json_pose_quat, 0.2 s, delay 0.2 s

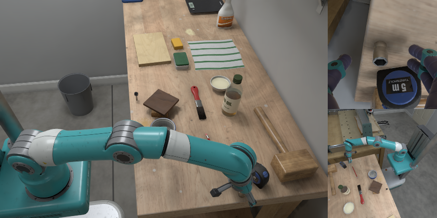R 647 -126 28, 29 9 -95, -30 95 0, 67, tips 0 -44 122, 10 37 123, -10 37 123. Camera 360 -470 813, 9 66 -74, 99 -13 0
{"arm": {"position": [0.647, -0.126, 0.028], "rotation": [0.154, -0.152, 0.976, 0.024], "gripper": 0.067, "thumb": [0.000, -0.044, 0.122], "index": [0.010, 0.037, 0.123], "middle": [-0.010, 0.037, 0.123]}}

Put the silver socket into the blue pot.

{"arm": {"position": [0.648, -0.127, 0.026], "rotation": [0.155, -0.152, 0.976, 0.024], "gripper": 0.042, "thumb": [0.000, -0.031, 0.122], "index": [0.010, 0.025, 0.123], "middle": [-0.010, 0.025, 0.123]}}
